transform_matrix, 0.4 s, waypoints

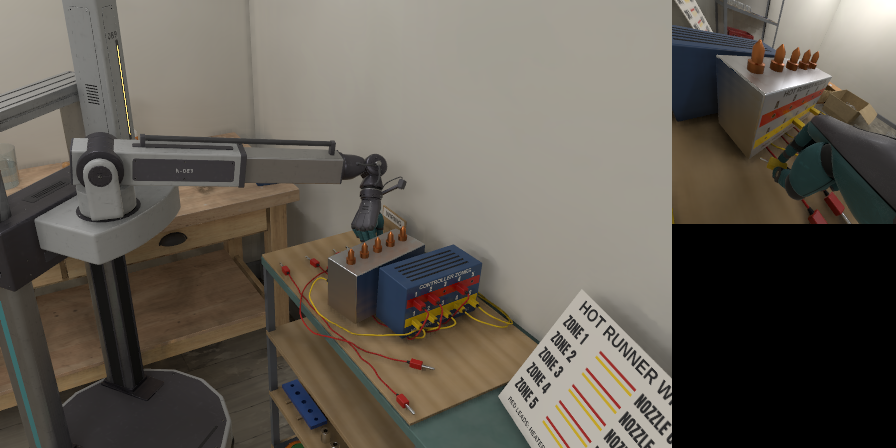R 678 349 922, 31 -2 -95, -7 -100 0, 0, tips 15 40 122, 16 61 122, 7 32 70, -8 29 64, -17 31 56. Base. Camera 1206 -1182 1884, -35 80 -48, 92 40 1
matrix: 0.947 -0.072 0.314 0.678 -0.068 -0.997 -0.023 0.349 0.315 0.000 -0.949 0.922; gripper: 0.000; thumb: 0.015 0.040 0.122; index: 0.016 0.061 0.122; middle: 0.007 0.032 0.070; ring: -0.008 0.029 0.064; little: -0.017 0.031 0.056
base: 0.000 0.000 0.000

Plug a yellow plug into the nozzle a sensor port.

matrix: 0.892 -0.349 0.289 0.684 -0.331 -0.937 -0.111 0.329 0.309 0.003 -0.951 0.917; thumb: 0.022 0.081 0.093; index: 0.025 0.019 0.098; ring: -0.008 0.029 0.063; little: -0.017 0.031 0.057
